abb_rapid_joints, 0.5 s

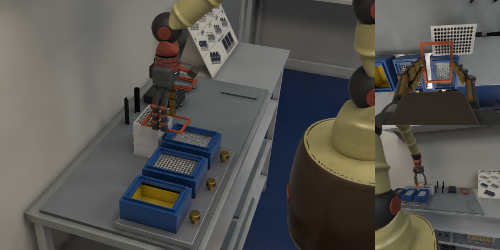R joints 5 11 30 92 -1 47 10, 584 -53 1023, 0 -1 -100, -25 -97 1, 84. Torso joints 262. Base. Camera 443 1133 1752, 5 -84 -53, -100 -8 3
MoveAbsJ [5.2,10.6,30.3,92.0,-1.0,46.6,10.1], vmax, fine, tool0;
g_MoveTo 84.3;
Set_torso [261.8];
Set_base [0.0,0.0,0.0];

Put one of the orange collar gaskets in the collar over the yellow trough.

MoveAbsJ [-7.8,10.5,30.2,91.9,-0.4,47.1,22.6], vmax, fine, tool0;
g_MoveTo 77.8;
Set_base [0.0,0.1,0.0];
